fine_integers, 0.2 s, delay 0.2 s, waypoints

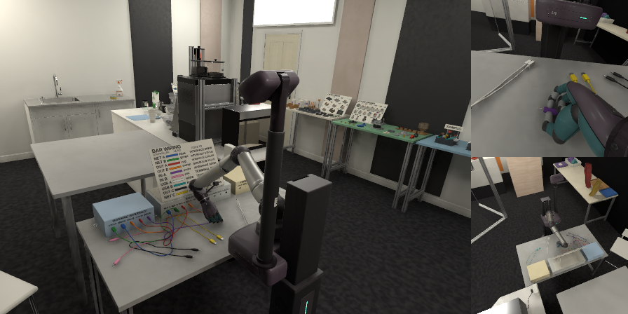R 479 -41 7, -15 -44 -88, -95 32 0, 0, tips 17 34 107, 21 55 108, 6 44 67, -10 40 60, -21 39 54. Base. Camera -656 796 901, 73 -59 -34, -62 -78 4
47948,-4118,685,15827,-22091,3945,5,1741,3448,10653,2123,5526,10817,616,4380,6737,-960,4012,5986,-2096,3908,5408,0,0,0

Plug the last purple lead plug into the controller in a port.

47923,-4104,2244,15947,-22030,3966,0,1848,4173,10206,2031,4728,10290,616,4382,6341,-962,4066,5728,-2098,4012,5175,15,-11,3
